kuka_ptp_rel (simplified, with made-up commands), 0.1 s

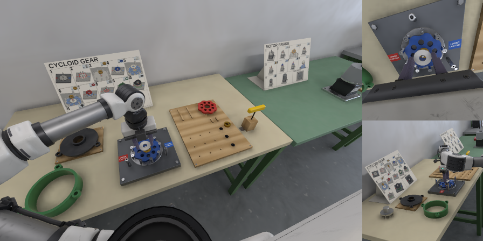R joints -65 103 86 129 77 85 -64, 610 -5 60, 0 0 -100, 0 -100 0, 44. Torso joints 605. Base. Camera 246 -27 535, 66 -24 -72, -34 -94 0

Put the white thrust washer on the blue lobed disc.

PTP_REL {A1 0.17, A2 -0.31, A3 0.75, A4 0.01, A5 0.70, A6 -0.38, A7 -0.08}
GRIP(33.8)
